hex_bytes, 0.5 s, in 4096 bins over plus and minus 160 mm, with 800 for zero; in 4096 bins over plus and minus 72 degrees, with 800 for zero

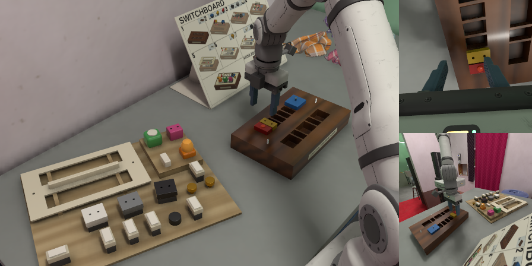R 171 682 977, 1 100 -1, 69 -1 -73, 59. Base. Camera 788, -1 62 78, 100 1 0

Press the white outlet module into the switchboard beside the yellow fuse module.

2287838337FF7F6869766800800800
